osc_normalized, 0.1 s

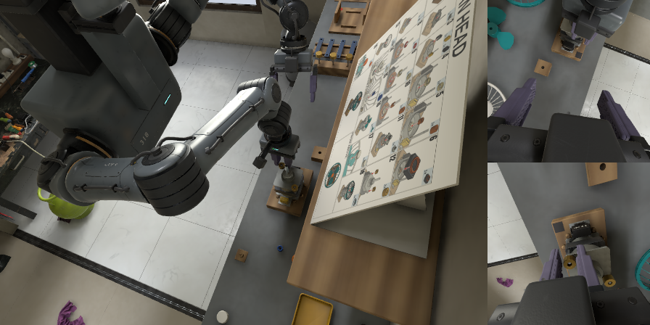R 421 41 106, 0 0 -100, 100 -6 0, 25. L 414 191 218, 9 -50 -86, -98 -17 0, 94. Base. Camera 631 -364 907, -34 40 -85, 91 36 -20

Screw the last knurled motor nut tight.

[-0.010, -0.005, 0.000, -0.002, -0.002, 0.340, 0.47, 0.000, 0.000, 0.000, 0.000, 0.000, 0.000, -1.00, 0.000, 0.000, 0.000]
